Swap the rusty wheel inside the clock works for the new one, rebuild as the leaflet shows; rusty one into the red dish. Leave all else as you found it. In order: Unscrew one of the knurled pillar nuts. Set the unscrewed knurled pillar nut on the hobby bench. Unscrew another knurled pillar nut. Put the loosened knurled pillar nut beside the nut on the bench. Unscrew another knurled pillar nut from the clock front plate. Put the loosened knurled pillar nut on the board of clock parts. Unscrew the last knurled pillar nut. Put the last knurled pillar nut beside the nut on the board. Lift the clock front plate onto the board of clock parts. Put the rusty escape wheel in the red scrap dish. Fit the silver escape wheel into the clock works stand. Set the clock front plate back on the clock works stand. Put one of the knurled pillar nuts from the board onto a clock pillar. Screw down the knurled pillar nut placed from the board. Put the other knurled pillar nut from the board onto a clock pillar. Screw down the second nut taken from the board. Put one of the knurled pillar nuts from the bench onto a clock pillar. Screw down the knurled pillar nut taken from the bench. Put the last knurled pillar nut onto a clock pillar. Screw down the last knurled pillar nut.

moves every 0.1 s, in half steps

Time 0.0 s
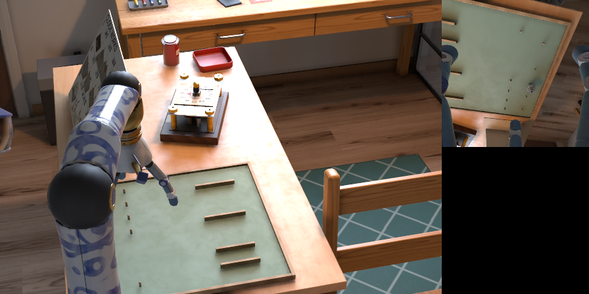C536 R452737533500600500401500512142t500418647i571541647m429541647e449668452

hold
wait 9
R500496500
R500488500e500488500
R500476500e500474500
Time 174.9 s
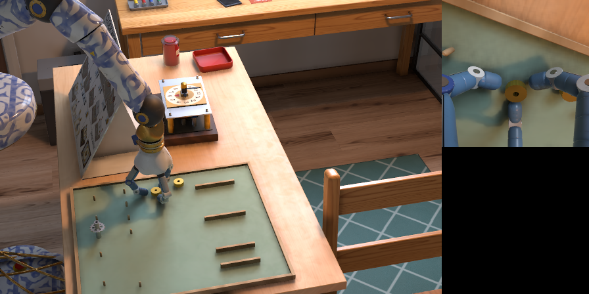C536 R455792600500600500600500503039t500472632i523514633m477513632e403669618

R500496500
R502478501
R505456507500498500500
R522440527500490500500
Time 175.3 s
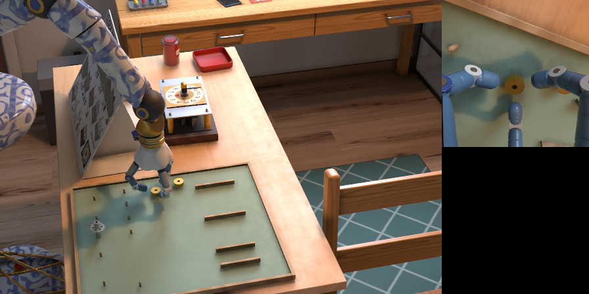C536 R456787600500600500600500503042t500471632i525515633m475514633e402666619

R540436549500484500500
R548442570499480502500
R551448580499480502500
R550456584500480500500
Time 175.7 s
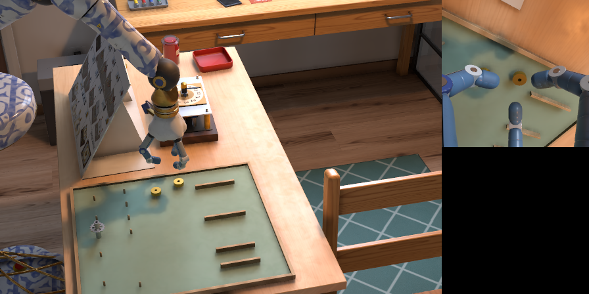C536 R465774614500600500599500517042t500471632i525515633m475514633e402662627

R545460586500480500500
R539462590500480500500
R534462597500480500500
R525466600500482500500
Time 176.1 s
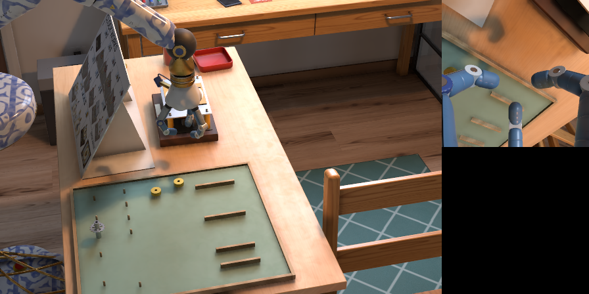C536 R474766634500600499595500531042t500471632i525515633m475514633e403663636

R517468601503482500500
R508470601503480500500
R503472599500480500500
R493476601500480500500
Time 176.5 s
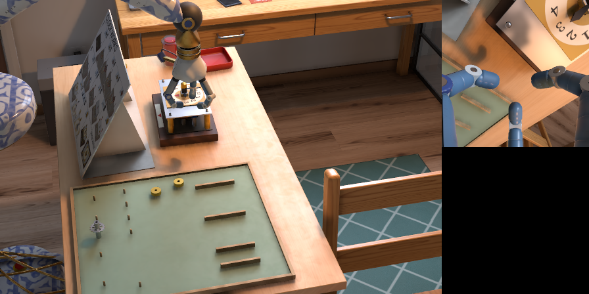C536 R476759655500600500589500545042t500471632i525515633m475514633e403662646

R486482601500480500500
R477486598500480500500
R475490594500480500500
R479502571500482500500
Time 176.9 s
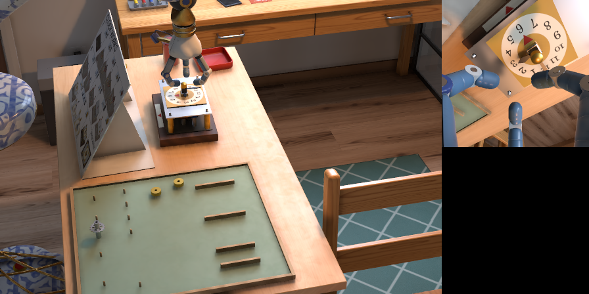C536 R472756677500600499582500558042t500471632i525515633m475514633e400660655

R487510547502482501500
R493510520502488501500
R498504506
hold
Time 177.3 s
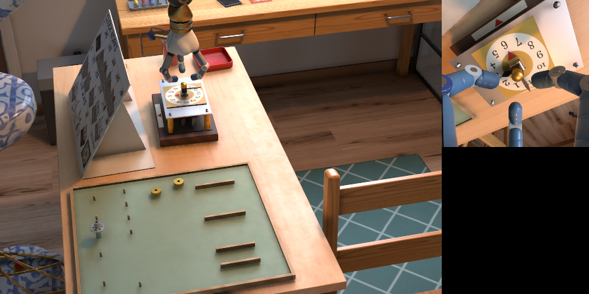C536 R470758683500600500576500565042t500471632i525515633m475514633e400661658

hold
R499516502
R497534503
R497548500
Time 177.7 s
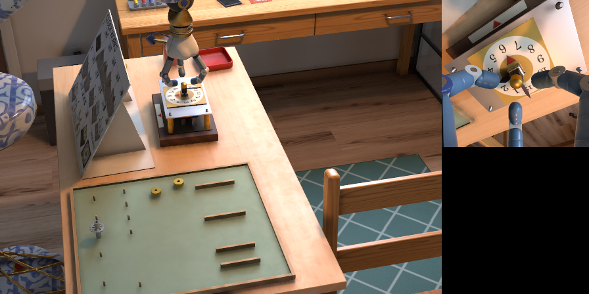C536 R470762684500600500576500564042t500471632i525515633m475514633e401663658

R498552499501500498500
R498542499
R498528499
R498518499
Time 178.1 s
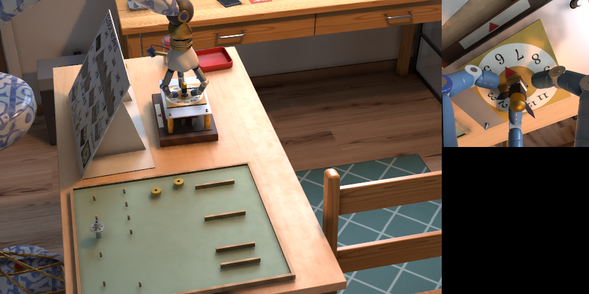C536 R469771683500600500576500565042t500471632i525515633m475514633e404666659

R500512500
R500508500
hold
hold
R500502500t500504500i498499500m502499500
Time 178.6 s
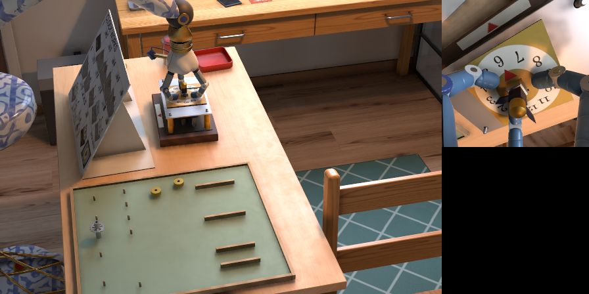C536 R469772683500600500576500564042t500471632i525515633m475514632e404667659

Rt500506500i496498500m504498500
hold
Rt500504500i496498500m504498500
Ri496498500m504498500
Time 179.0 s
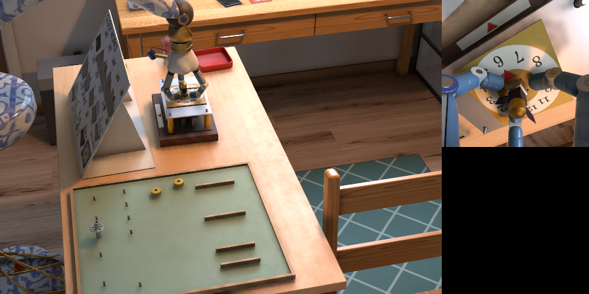C536 R469772683500600500576500564033t500477632i522513632m479513632e404667659

Rt500502500i496498500m504498500
R500502500t500502500i496498500m504498500
Rt500503501i496498501m504498501
Rt500503501i496498501m503498501
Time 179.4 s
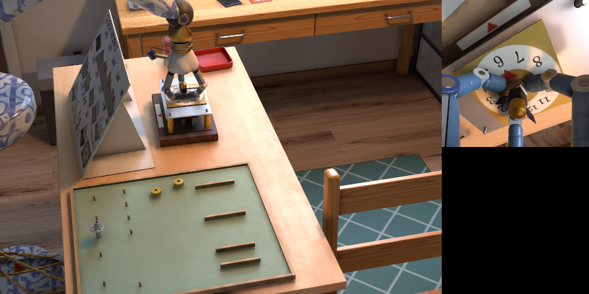C536 R469772683500600500576500564025t500479632i517510632m483510632e404667659

Rt500503500i496498500m499500500
Rt500504500i500499500
Rt500500499i499499499m501499499
Rt500503497i494496496m508496496
Rt500506495i489493492m513492492
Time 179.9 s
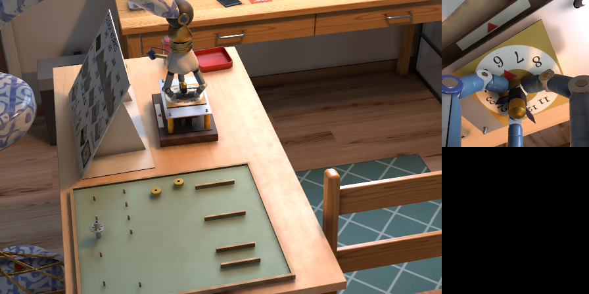C536 R469772684500600500576500564021t500482632i515509632m483510632e404667659

Rt500509494i486492490m516491490
Rt500509495m514492491
Ri487493491
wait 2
R498496499
R498492499
R500490500
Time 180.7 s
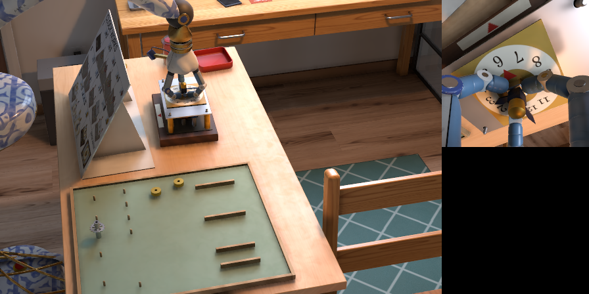C536 R469772683500600500576500564019t500482632i514508632m484510632e404667659

R500486500
R500486500
R500486500
R500486500
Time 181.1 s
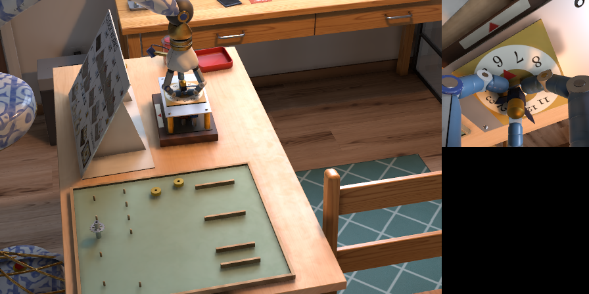C536 R469770683500600500576500564019t500482632i514508632m484509632e403666659

R500486500
R499484502
R500482500
R500488500
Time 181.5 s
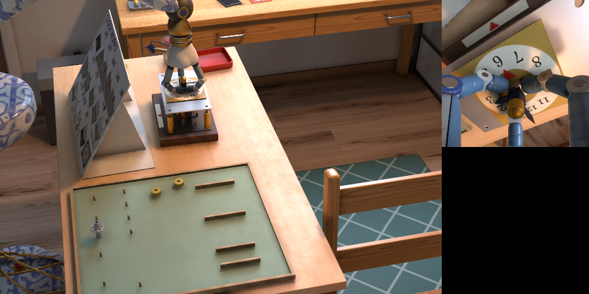C536 R469767684500600500576500564019t500482632i514508632m484509632e403665658

R500494500
hold
hold
R502486494
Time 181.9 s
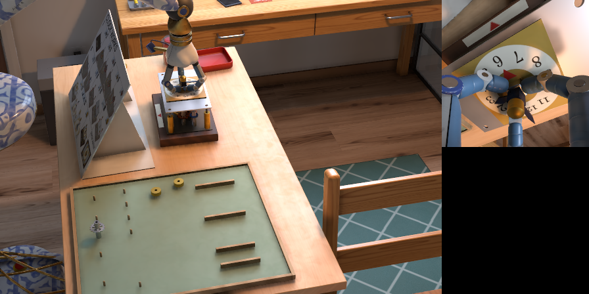C536 R469767684500600500576500565019t500482632i514508632m484509632e403665659

R504474485
R511472465
R518478445
R522486424
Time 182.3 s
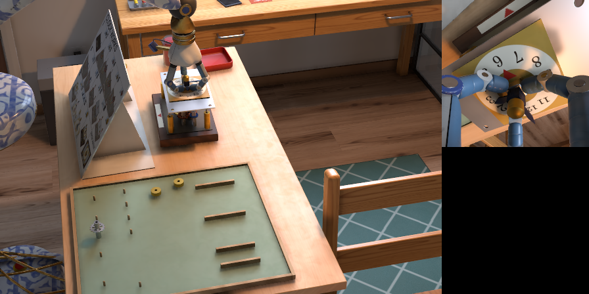C536 R473762675500600500576500565019t500482632i514508632m484509632e402663655

R524492410500498500500i487494492m514491490
R522496403
R520498405
R519500403
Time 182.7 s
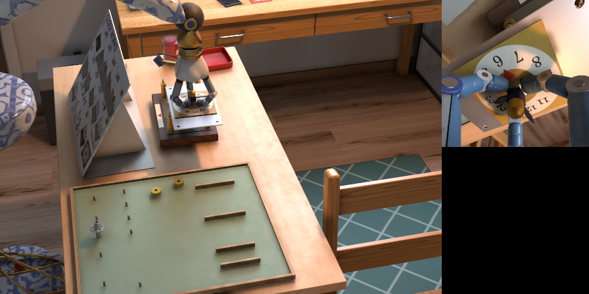C536 R477762654500600501576500565019t500482632i514508632m484509632e404664644

R516502404498500499500
R513504401
R510506398
R506508397500498500500
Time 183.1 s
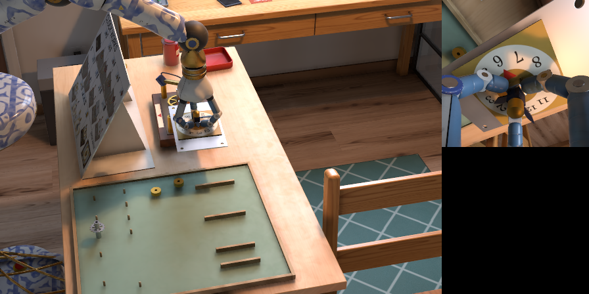C536 R480764632500600500576500565019t500482632i514508632m484509632e406667634

R500510401
R496510402
R492510404
R491512403
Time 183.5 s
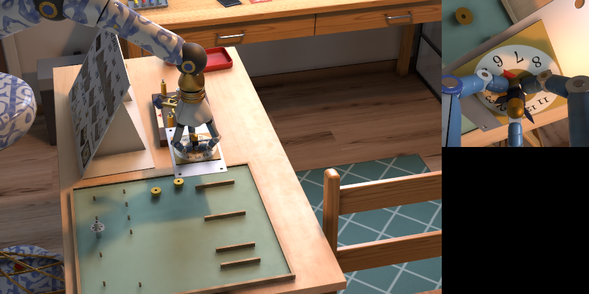C536 R480767611500600501575500566019t500482632i514508632m484509632e406671623

R491514403
R488514403498498499500
R482516404
R478520403
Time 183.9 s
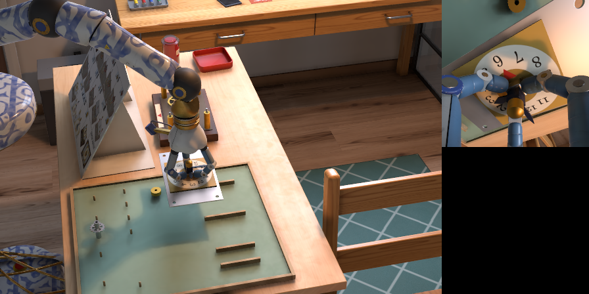C536 R477771590500600500574500567019t500482632i514508632m484509632e405675613

R472524406
R471524407
R470524412
R470530417
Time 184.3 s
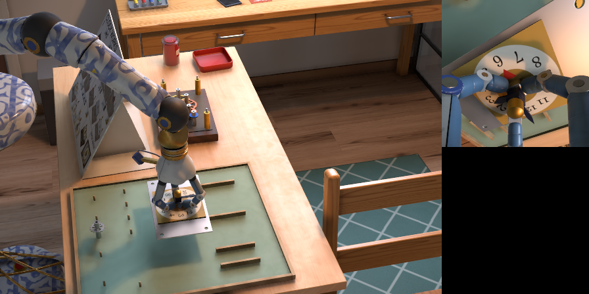C536 R470777570500600500574500567019t500482632i514508632m484509632e402681602

R471536426500498500500
R479542453
R491546479
R498538493
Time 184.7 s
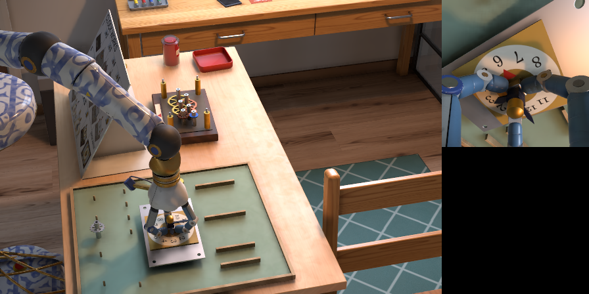C536 R467786561500600501574499568019t500482632i514508632m484509632e401690596

R498526499
R497516500
R499514502
Ri488494492m515491488
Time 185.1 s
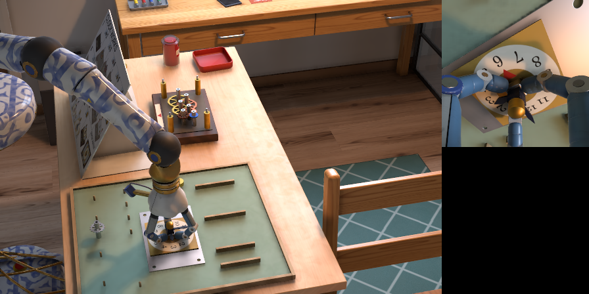C536 R467790561501600500574500567019t500482632i514508632m484509632e402693596

R499506502
hold
hold
R500498500500500500500
hold
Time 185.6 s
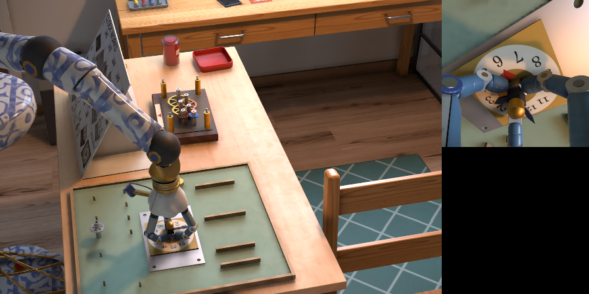C536 R467790561501600500574500567019t500482632i514508632m484509632e402692596

hold
hold
R500496500
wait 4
R500500500t500505497i494497497m508495495
Rt500500499i499500500m501500500
Rt500499500i501500500m499500500
Rt500498500i501501500m498501500
Rt500498500i502501500m498501500
Rt500497500i502502500m497501500
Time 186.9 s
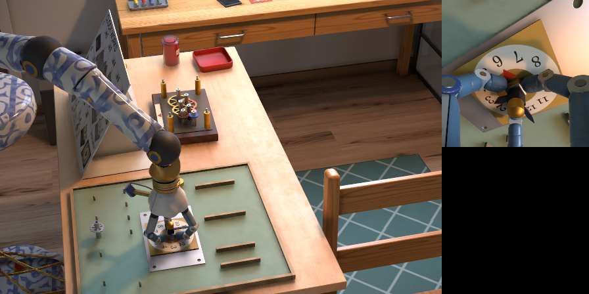C536 R467790561501600500574500567023t500480632i515509632m482510633e402692596

Rt500492500i510506500m493504500
Rt500492500i512507500m493504500
Ri508505500m494504500
Ri504502500
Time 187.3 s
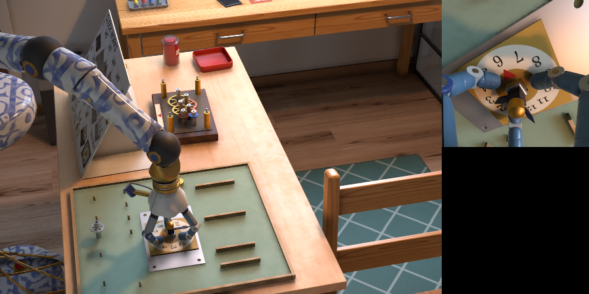C536 R467790561501600500574500567041t500472632i525515632m476514632e402692596

R499490502m499501500
R500474503i496497498m505497498
R498450506t500504499i490494495m510494495
R497426510t500500501i500500501m500500501
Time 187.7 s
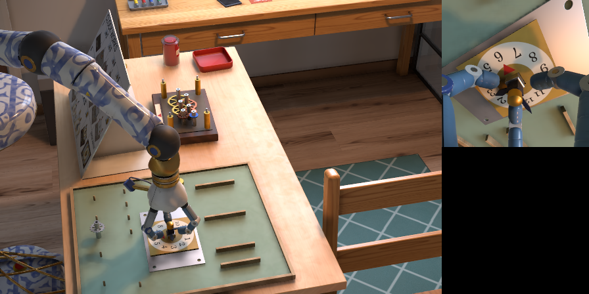C536 R467785561501600500574500567037t500472632i522513630m479512631e401688596

R496416526t500499501i503502502m496502502
R500422552
R502440575t500499500
R503454589
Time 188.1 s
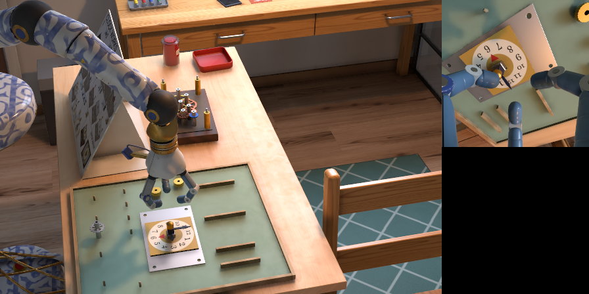C536 R466769572501600499574499567042t500471633i525514632m475514633e398672603

R504476588
R505500578
R504512554
hold
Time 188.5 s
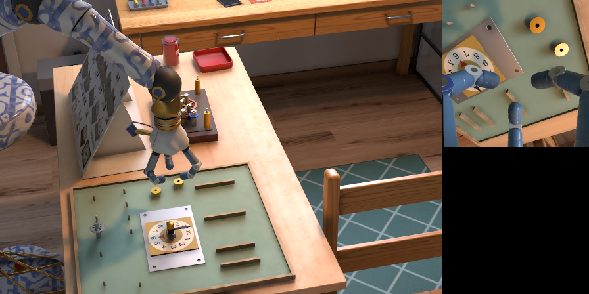C536 R467767588501600499574500567042t500471633i525514632m475514633e399666611

R499502504502500501500
R500500500
hold
hold
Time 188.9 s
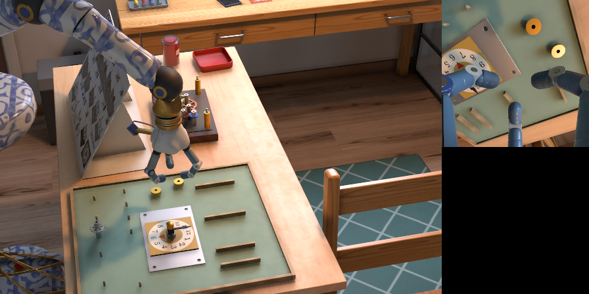C536 R467767588500600500574500567042t500471633i525514632m475514633e399666611

R501498524500520500500t500507500i495497500m505497500
R501496551500538500500i491495500m510495500
R501492577500544500500i491495500m509495500
R499490594500546500500t500503500i496498500m505498500
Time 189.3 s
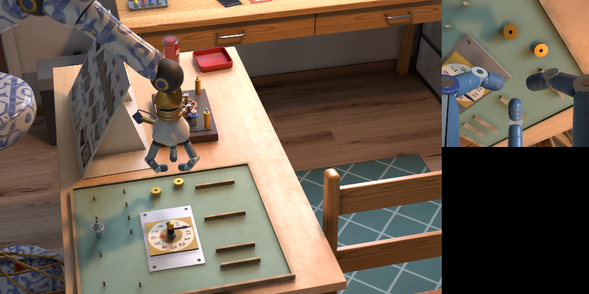C536 R468767596500600500585500553030t500477633i520511633m480511633e399663617

R502490606500546500500t500502500i497498500m502499500
R505492609500544500500t500502500i499499500
R503492610502546501500t500504500
R503492610502546501500t500502499i496498498m504497498
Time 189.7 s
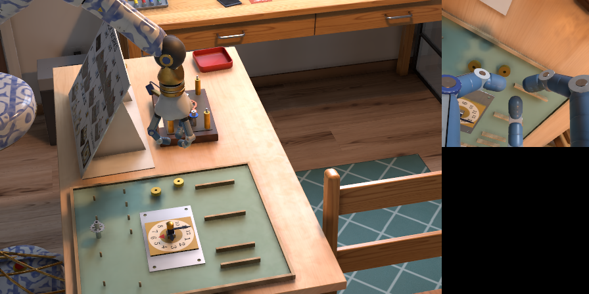C536 R468765621501600500599500517022t500480633i516509633m484510633e400658631

R502496612500546500500t500502500i499500500m501499500
R505498609500544500500
R503500608500546500500
R503504605502546501500m499501500
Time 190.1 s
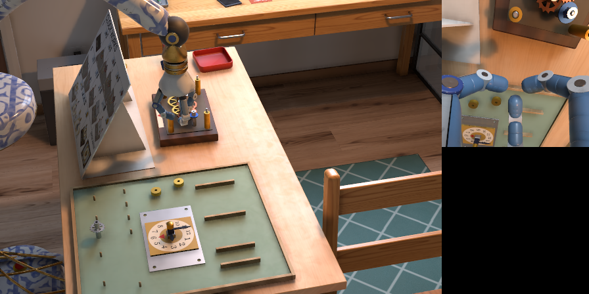C536 R468764645500600499598500482019t500482633i515509632m485508633e400658646

R503506605502546501500i501500500
R504510598500546500500
R502516575501544498500
R500518550501542498500
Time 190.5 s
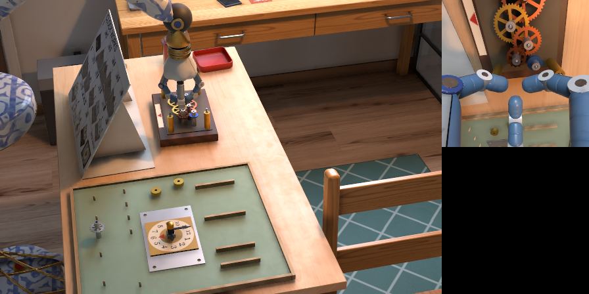C536 R469767665500600500587500450020t500482633i515509632m485509632e400661659

R499512523500526500500
hold
hold
R500500497501500498500
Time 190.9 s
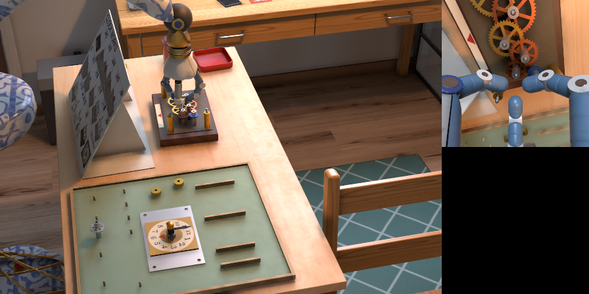C536 R469768668500600499580500441020t500482633i515509632m485509632e400663661

R500500500
hold
hold
hold
R502520501
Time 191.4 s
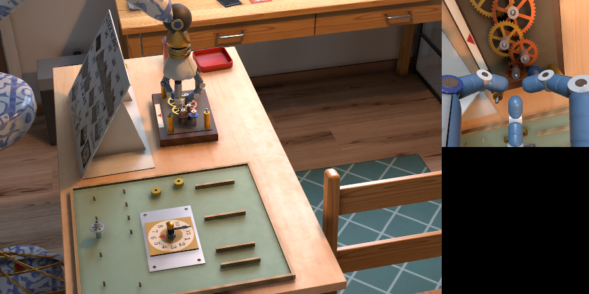C536 R469768668500600500580500440020t500482633i515509632m485509632e400662661

R502540504
R500546503
R499540502
R498524499500500500500
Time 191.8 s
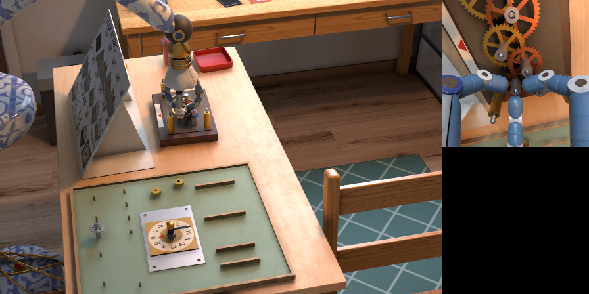C536 R469777669500600500580500440020t500482633i515509632m485509632e403667662

hold
hold
hold
Rt500505499i496498500m504498500
hold
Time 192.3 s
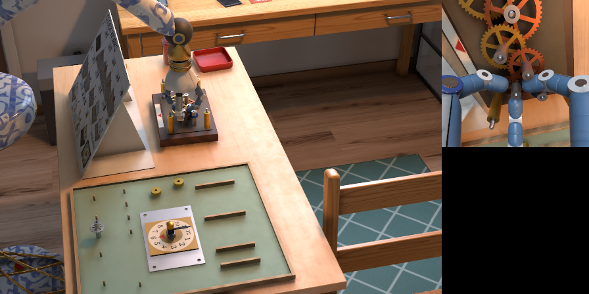C536 R469778669500600500580500440019t500483633i515509632m485509632e403668662

Rt500505500i496498500m504497500
Rt500504500i496498500m504497500
Rt500504500i496498500m504497500
Rt500499500i500499500m502499500
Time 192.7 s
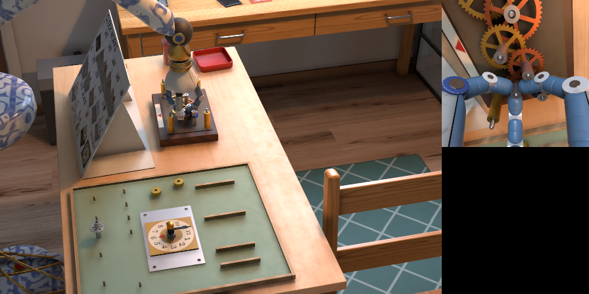C536 R469778669500600500580500440009t500488633i511507633m489506633e403668662

Rt500501498i497498497m503498497
Rt500504496i493496494m506497494
Rt500507496i491495493m508495493
Rm508496494
